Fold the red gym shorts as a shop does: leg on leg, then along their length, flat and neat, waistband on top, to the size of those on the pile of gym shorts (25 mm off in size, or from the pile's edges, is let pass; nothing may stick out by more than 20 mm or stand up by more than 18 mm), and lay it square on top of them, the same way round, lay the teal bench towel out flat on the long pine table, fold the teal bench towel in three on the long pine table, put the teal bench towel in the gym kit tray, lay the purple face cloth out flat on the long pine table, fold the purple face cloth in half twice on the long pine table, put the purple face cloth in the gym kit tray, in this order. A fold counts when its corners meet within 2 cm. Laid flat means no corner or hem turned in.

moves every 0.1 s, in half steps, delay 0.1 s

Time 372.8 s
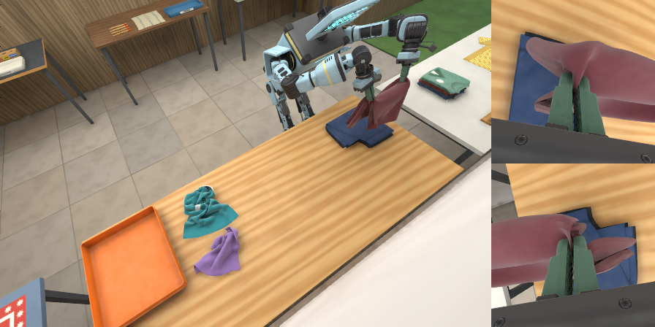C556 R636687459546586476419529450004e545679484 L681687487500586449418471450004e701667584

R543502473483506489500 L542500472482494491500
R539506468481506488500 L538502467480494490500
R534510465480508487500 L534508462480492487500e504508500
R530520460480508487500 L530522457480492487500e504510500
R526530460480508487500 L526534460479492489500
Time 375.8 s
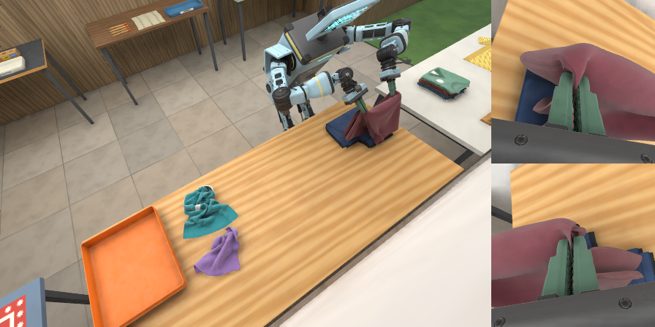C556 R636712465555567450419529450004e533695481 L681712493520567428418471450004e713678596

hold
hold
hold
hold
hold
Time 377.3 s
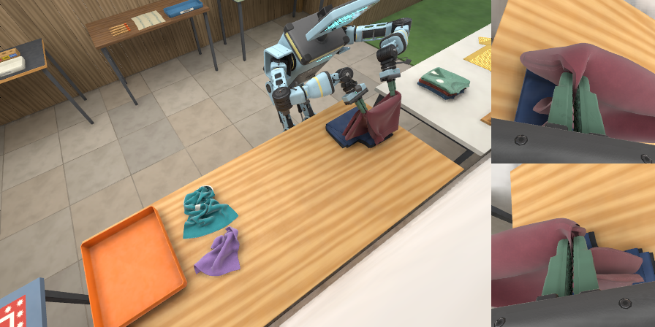C556 R636711465556565449419529448004e532695481 L681711493520565427417471452004e714678597

R504474490482490495500 L508476491488510485500
R505472489479488496500e483492501 L508472491486512484500
R507474485475486494500 L508472488484514480500
R510476485473486494500 L510474485482514479500
R511482483473486494500 L511482483482514479500
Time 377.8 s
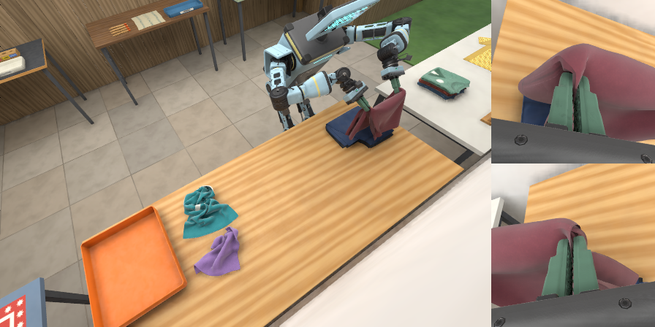C556 R638705462565552444427520435004e529695481 L684704490521552417409480465004e715679599

R511486483474486493500 L511486483482514479500e507506512
R510490480473490490500 L512490481478510479500
R511492479474496486500 L513492480474504481500
R512496477473500483500 L514498478474500486500
R512498477473500483500 L512498477474500486500
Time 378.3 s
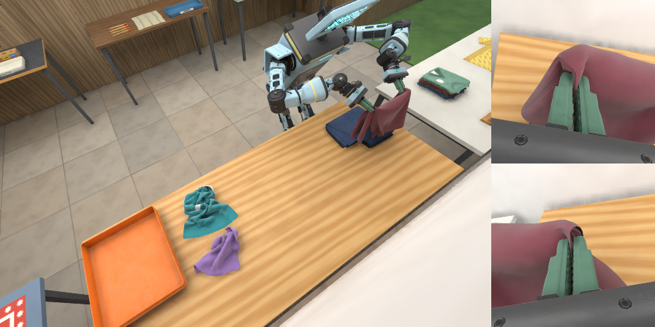C556 R641702456573530438433510426004e526701481 L687702484522531407404490474004e717684600

R511500479476500485500e497526501 L511500479475500484500
R510500480478500486500 L512502481476500485500
R511504483479500489500 L514502483477500488500
R509510487482500491500 L512504484480500490500
R504506493490500494500 L508504491490500494500
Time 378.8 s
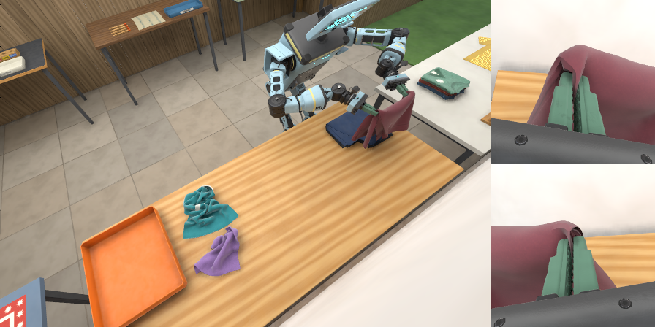C556 R644703451575509434434502425004e527708482 L690703479524508403403497475004e717695598

L501500498
R500498500
R500500500
hold
hold
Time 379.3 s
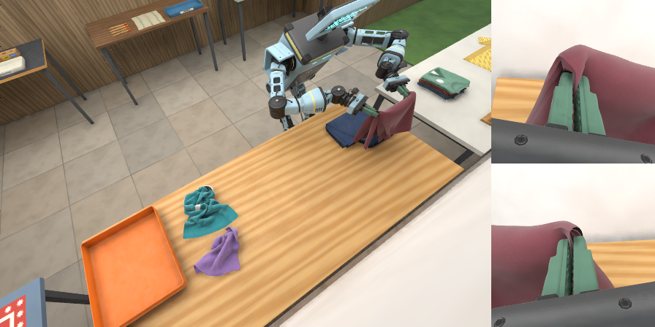C556 R645703451575507434434502425004e527709482 L690703479524507403403498475004e717695597

R498498499498500499500
hold
R500500500
hold
hold
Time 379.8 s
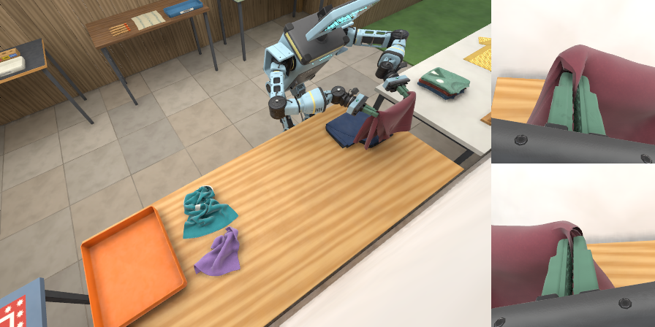C556 R645703451575507434434502425004e527710482 L690703479524507403403498475004e717695597

hold
hold
hold
hold
hold
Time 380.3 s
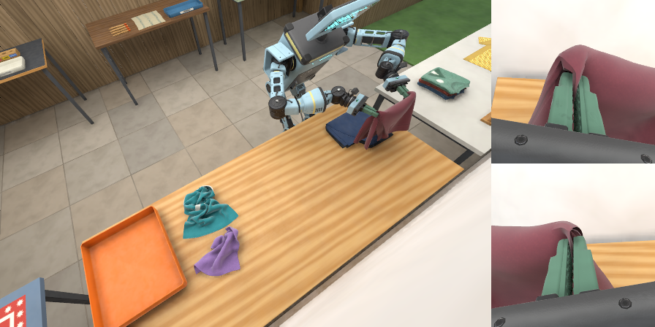C556 R645703451575507434434502425004e527710482 L690703479524507403403498475004e717695597

hold
hold
hold
hold
hold
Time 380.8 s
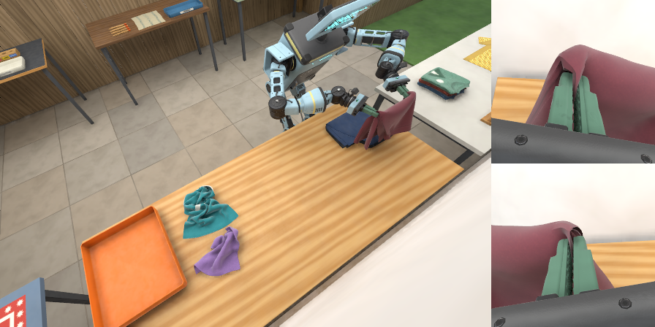C556 R645703451575507434434502425004e527710482 L690703479525507403403498475004e717695597

hold
hold
hold
hold
hold
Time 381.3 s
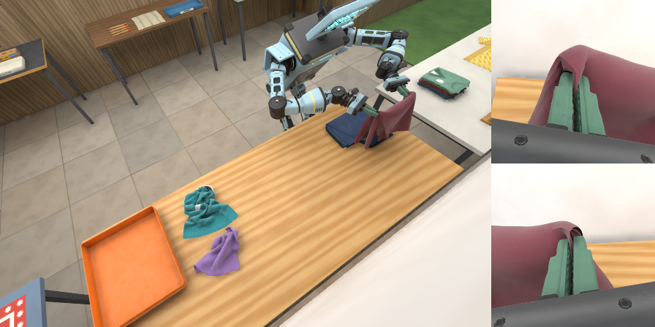C556 R645703451575507434434502425004e527710482 L690703479524507403403498475004e717695597

hold
hold
R506500487 L508500488497500498500e497498493
R514502474497500498500 L516502475
R520504468 L520504468497500498500
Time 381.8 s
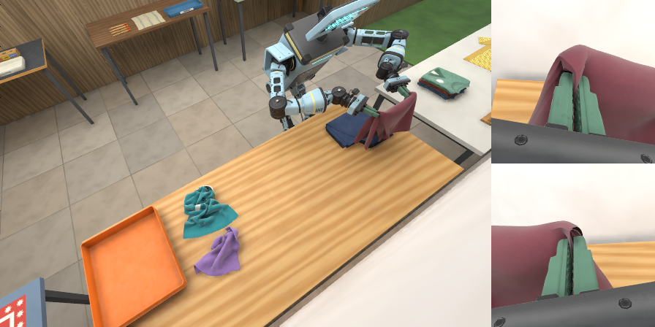C556 R646704448575506434434502425004e528710482 L692703476525506403403498475004e717695596

R520504468497500498500e519502500 L520504468497500498500
R519508470495500497500e519504500 L519510470495500497500
R518514469 L518514471495500497500
R518526471496500500500 L520526472
R516528475 L517530473
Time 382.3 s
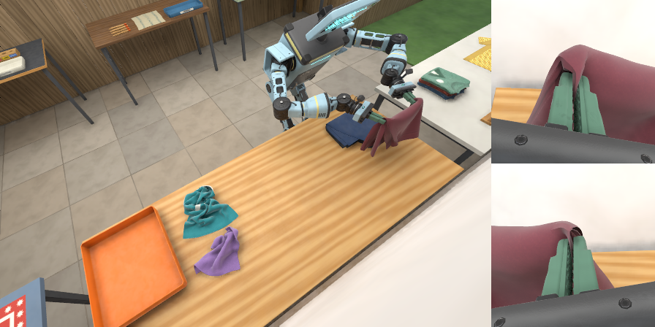C556 R652707440575502434434500425004e534713482 L697707467525503403403499475004e714700591

R510532488 L509532487498500499500
R500530500 L499528502
R486524522 L485522524e505512510
R474516540 L474516538e510502518
R470508547502500501500 L470510543502500501500
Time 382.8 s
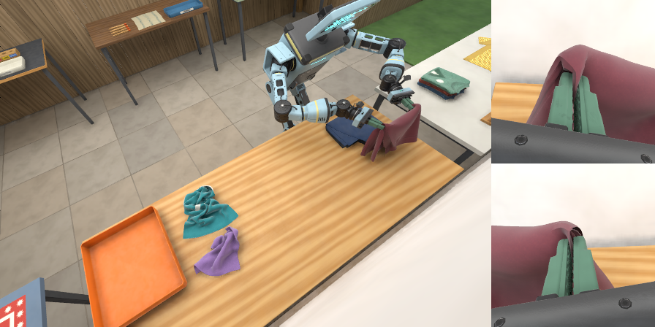C556 R650714442575502434434500425004e532718483 L696714470525502403403499475004e715704592

R472506544 L473508542
R474504540502500501500e473498502 L476506542502500501500
R474506540502500501500e477496502 L477506540502502501500
R477502540502500501500 L477504540502502501500
R478504538503500502500 L477504540502500501500
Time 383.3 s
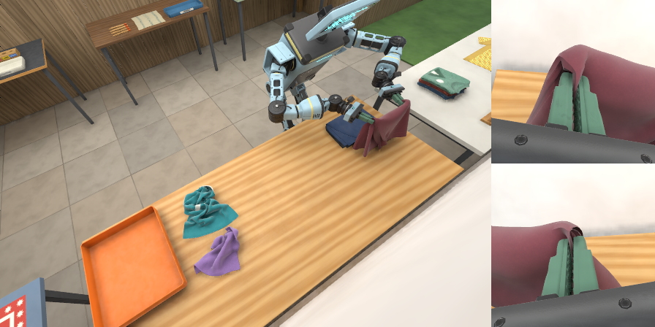C556 R643716454575504434434501425004e525719484 L689716481524504403403498476004e718705598

R478502534 L479502536502500501500
R480500532502500501500 L480500532502500501500e506494513
R481500530 L481500530e505490510
R484500525502500501500 L483500527503500499500
R491500513 L489500517
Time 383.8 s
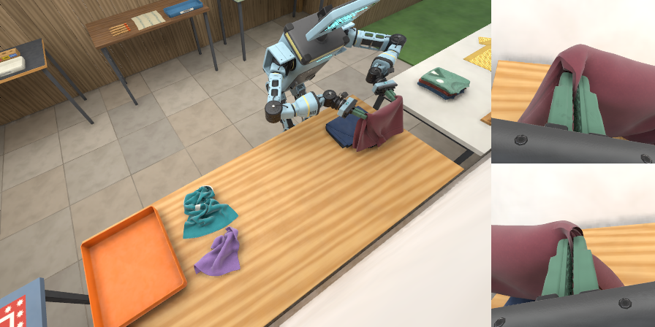C556 R638716462575507434434502425004e521719484 L684717490524507403403498476004e719704602

R497498505 L497500505500500500500
L500500500
hold
hold
hold
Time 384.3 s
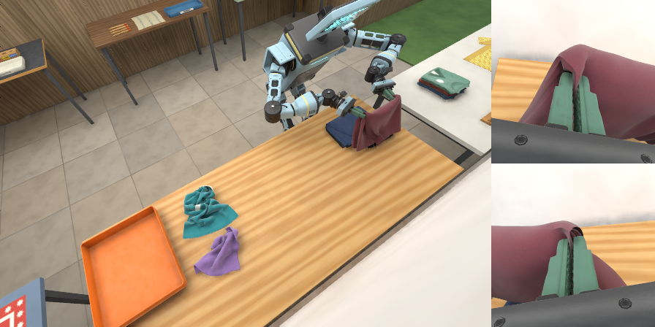C556 R637716463575507434434502425004e521719484 L683717490524507403403498476004e719704602

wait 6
B496500500
B484500500
B471500500
B465501500
B470501501
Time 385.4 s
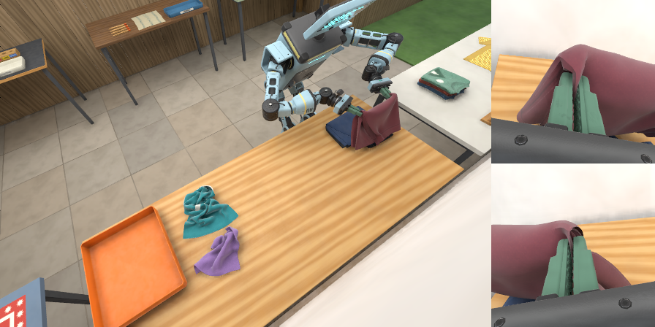C556 R632716471575507434434502425004e515719493 L678716499524507403403498476004e714704611

hold
hold
hold
hold
hold
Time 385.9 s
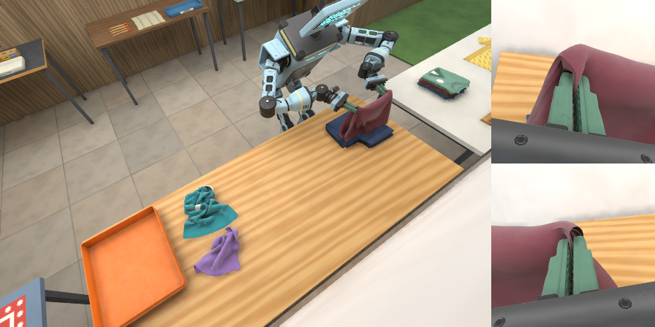C556 R631716474575507434434502425004e514719496 L677717502524507403403498475004e712704614

hold
hold
hold
hold
hold
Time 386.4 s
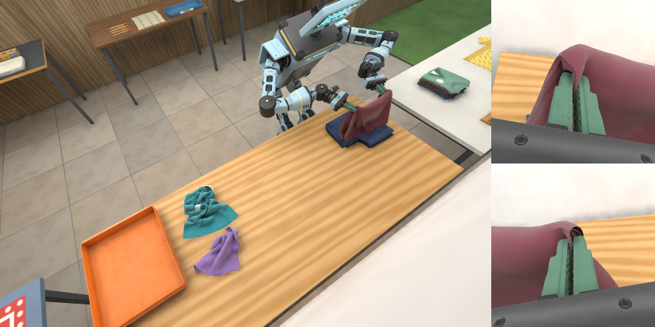C556 R631716474575507434434502425004e514719496 L676717502524507403403498475004e712704614

hold
hold
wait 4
R496510507502500501500 L494510506502500501500
R491520513503500502500 L491520511503500502500
R489528517505500503500 L488526516505500503500
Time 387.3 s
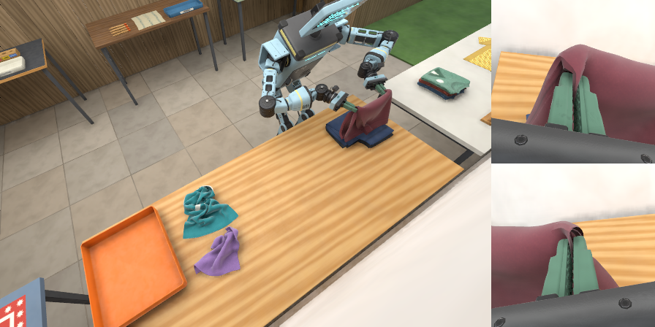C556 R630718475575508435434502425004e513720496 L676718503524508403403497475004e712705614

R488530519505500503500 L484528518505500503500
R488532519505500503500 L483532520507500504500
R485534519507500504500 L484534521507500504500e501506503
R485536519508500505500 L484536521508500505500
R486540522508500505500e491506503 L486538522509500504500
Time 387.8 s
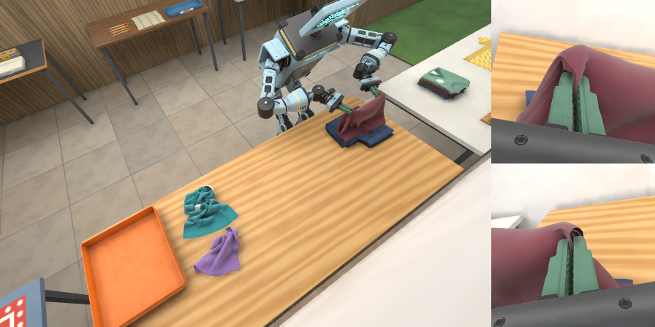C556 R627726480575514435434504425004e511723498 L672726508524514404403495475004e712708615

R485542524510500506500 L485542524511500505500
R487540525510500506500 L485544524510500506500
R488544526512500508500 L485542524512500508500
R488544526512500508500 L486540522512500508500e501506503
R488544526513500509500 L486540522513500509500e502502504
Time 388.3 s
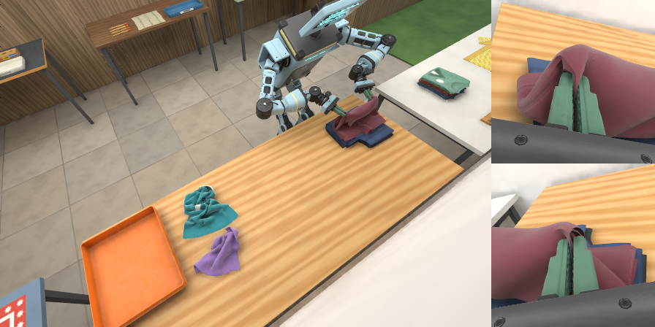C556 R623738487573525437434508426004e509726499 L668737514523525406404492474004e712711616

R487544525515500510500 L485540524515500510500e501506503
R487542525515500510500 L484540525515500510500e501506503
R486538522515500510500 L484538525515502510500
R485534519513500509500 L487534525513502509500
R485532519512500508500 L489532521513500509500
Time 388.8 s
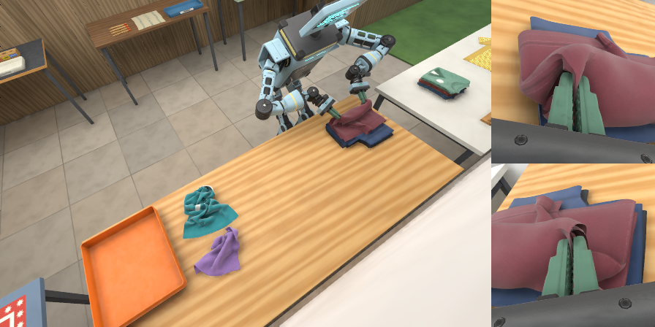C556 R619749493571539441433512427004e508728500 L664748521520540410404487473004e713713617

R487528520512500508500e497498501 L488530519513500506500
R489522517510500506500 L489524517511500505500
R494512510 L494514510
R498506503503500502500 L498506503
R500500500
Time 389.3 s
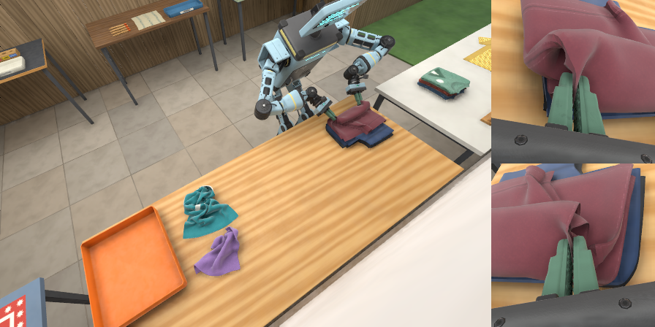C556 R617754497569547445432515428004e507728500 L661754525518548414405486472004e712714617

L500500500
L500500500501500503500
R497502501505500503500 L498500499506502506500
R494502501511498505500 L496502500511502509500
R494502501516496508500 L494502501514504511500
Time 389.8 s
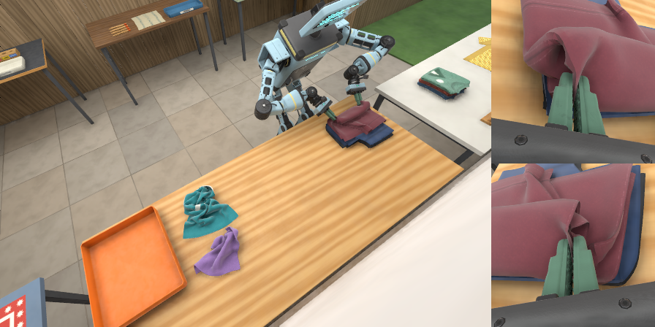C556 R617754497568550446432516428004e507727500 L661754525516550415405484472004e713713617

R494502501519496507500 L492504502516504512500
R494502501521496509500 L494504501517504514500e500472496
R494504501521496511500 L496502500519504515500
R494504501523496512500 L496502502521504516500
R495504504524498511500 L495502504521504518500
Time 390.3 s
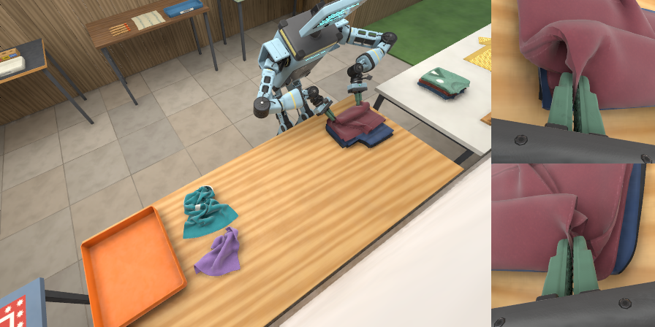C556 R615755498565564459433523429004e505722498 L660755525507564424407477472004e713707617

R495502504524498511500 L497502505521504518500
R497504505526498512500e503476492 L497504505521502518500
R499502502526496512500 L497504505521502516500
R498502503524496511500 L497504505521504516500
R498502503524498511500 L498502503520502517500
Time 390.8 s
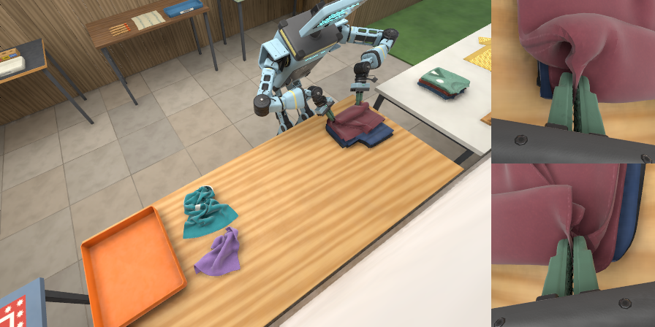C556 R614756499558578477432532434004e507717497 L659756526494578438410468469004e714702617

R498502503523498508500 L498502503519502519500
R498502503522498507500 L498502503517502518500e498490496
R498502503521498509500 L498504503516502515500
R498504503519498507500 L498504503513502513500
R498504503516498505500 L498504503511502512500
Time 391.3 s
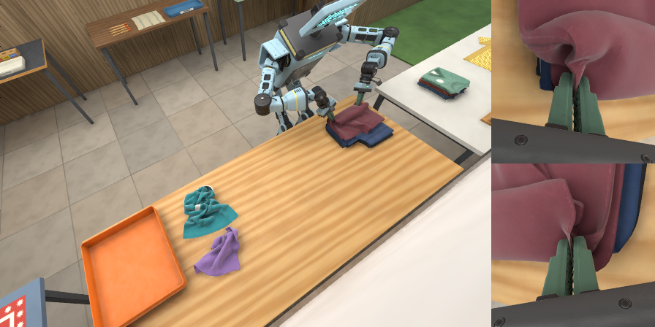C556 R614756500552585495430539440004e508715496 L658756527480585451415460465004e713700617

L498502503507502507500
R500500500503500502500
hold
hold
R499500502500500500514 L500502500500498500514
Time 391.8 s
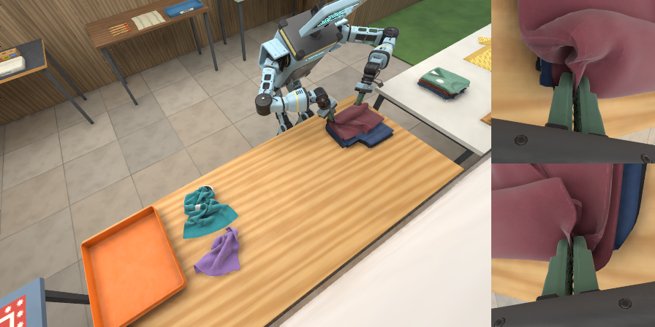C556 R614757500551586500430541442004e509715496 L658757527476586454416458464004e713701617

R499500502500500500504 L500502500500498500504
R499500502500500500510 L501500503500500500504
R498500499 L503496502
R495498497500500500515 L504496500500500500509
R493496496 L506496502
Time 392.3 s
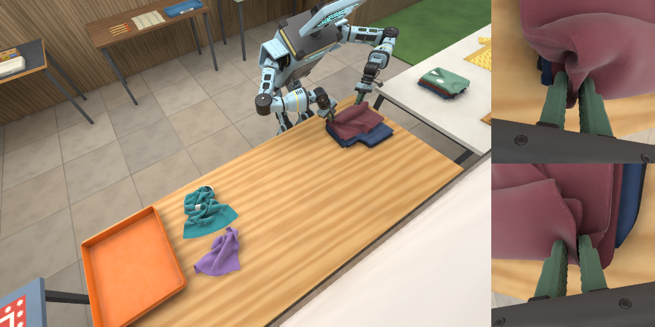C556 R613757500551586500430541442020e508715496 L659756528477586454417458464020e713700617

R492496495500500500510 L507496504500500500510
R488494492 L513494509
R481490488500500500508 L520492513500500500508
R470482481 L530480517
R461476475500500500506 L536468521503500499506e509480534
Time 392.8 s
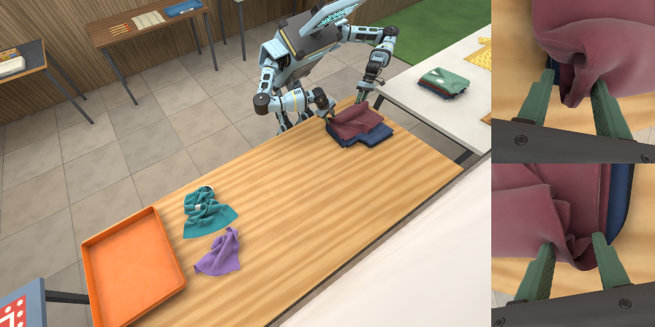C556 R610755498551586500430541442040e504714497 L662755530477586454417458464040e715700622

R463470476500500504500 L539464520506500499500e507474530
R470466476501502510500 L538466515509498497503
R480464473501504517500 L537468505514496493500
R484466469502504523505 L536472499521496490500
R493466462501504524500 L534470491523496491500
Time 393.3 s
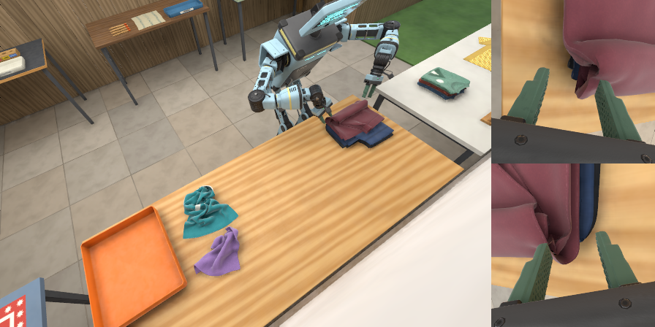C556 R601746491543590499425535443051e503708497 L673746534481590462416465459049e715693624

R498468458501504524500 L535468482523496491504
R505470458500504522500e549468486 L534466477521496490500
R509470460501504520504 L532466476518498490500
R511470464500502519500 L527472477517498492500
R511472472499502516500 L521478478513498494500
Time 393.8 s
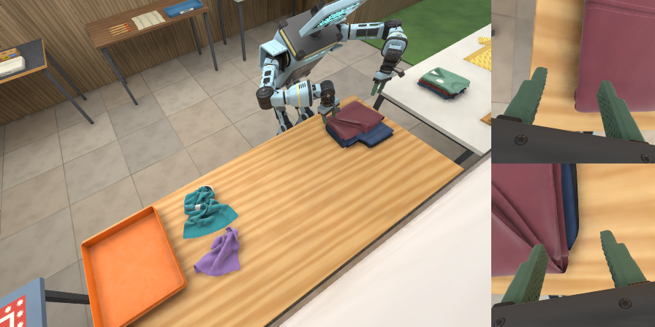C556 R602737480524597500418520446055e516700493 L682737529490597479415481452053e710686612

R506484483 L511488486508498495500
L505494496501498498505
hold
R502500501500500500500 L500500500500500500497
R502500501
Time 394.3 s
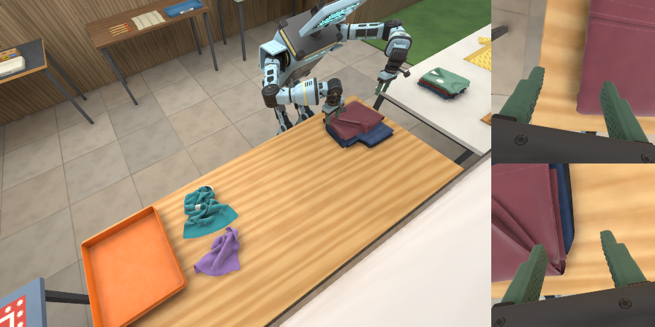C556 R603735477518598499417515447055e520699493 L684734526492598484415485449058e709685609

R500500500 L500502500
hold
hold
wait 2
B501497500
B503492500
